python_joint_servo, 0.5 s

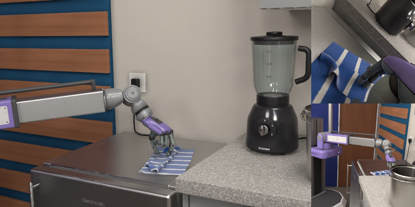R joints -1 94 271 -24 -65 43, 897 -46 871, 0 0 -100, 79 -61 0, 29, tips 15 25 122, 24 70 123, 6 70 123, -8 32 78, -18 32 70. Torso joints 522. Camera 486 -1565 1332, 24 95 -18, 97 -25 -2
arm.servo_j([-0.014, 1.638, 0.271, -0.426, -1.139, 0.747])
arm.gripper.move(0.029)
arm.move_thumb(0.015, 0.025, 0.122)
arm.move_index(0.024, 0.070, 0.123)
arm.move_middle(0.006, 0.070, 0.123)
arm.move_ring(-0.008, 0.032, 0.078)
arm.move_little(-0.018, 0.032, 0.070)
torso.move(0.522)

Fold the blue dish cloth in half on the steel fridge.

arm.servo_j([-0.013, 1.633, 0.272, -0.426, -1.135, 0.748])
arm.gripper.move(0.024)
arm.move_thumb(0.015, 0.029, 0.122)
arm.move_index(0.024, 0.068, 0.123)
arm.move_middle(0.006, 0.065, 0.123)
arm.move_ring(-0.009, 0.031, 0.077)
arm.move_little(-0.018, 0.032, 0.071)
